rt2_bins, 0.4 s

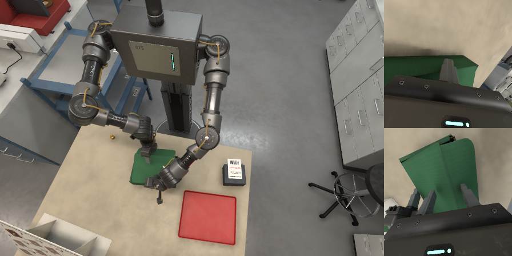R 456 -12 995, 25 1 -97, -97 -3 -25, 60. L 605 17 934, 5 -50 -86, 8 -86 50, 0. Base. Camera 755 279 2036, -44 -8 -89, -19 98 0

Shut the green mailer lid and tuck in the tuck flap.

0 127 129 130 128 129 131 23 128 128 128 128 128 128 255 128 128 128
